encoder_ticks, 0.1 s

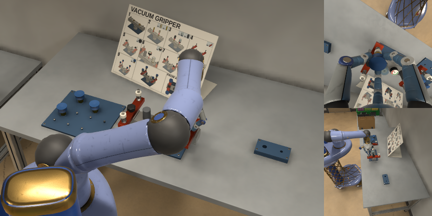R joints -60 -60 -92 109 -61 79 -72, 249 -380 183, 0 0 -100, 53 85 0, 30, tips 0 -24 146, 20 11 146, -20 11 146. Torso joints 568. Base. Camera -682 -165 1145, 72 -10 -68, -13 -99 1
1366,1370,1006,3288,1349,2950,1227,30,0,-24,146,20,11,146,-20,11,146,568,0,0,2048

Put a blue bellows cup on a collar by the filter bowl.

1366,1368,1003,3293,1346,2945,1230,15,0,-15,143,9,4,141,-9,6,142,568,0,0,2048
